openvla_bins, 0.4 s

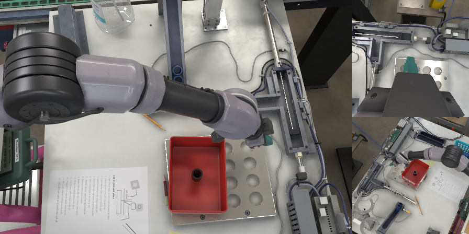R 241 62 957, 49 28 82, 8 93 -36, 0. Camera 1037, 0 -37 -93

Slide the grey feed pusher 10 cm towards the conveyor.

190 118 161 128 127 126 0
